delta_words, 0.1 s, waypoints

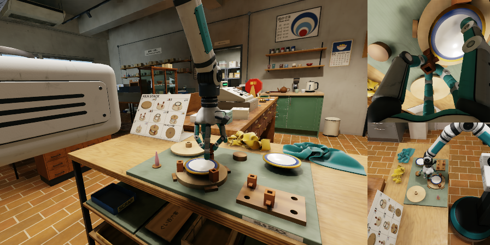R 88 229 600, 0 100 0, -85 0 53, 19, tips 0 -19 146, 89 -29 145, 10 14 146, -10 14 147, -90 -29 145. Base. Camera 325, -1 22 98, 100 4 0

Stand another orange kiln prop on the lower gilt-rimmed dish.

R left 1 down 3 near 1 close 14t500515491i500500500m498489495r504486493l500500500 B500500500
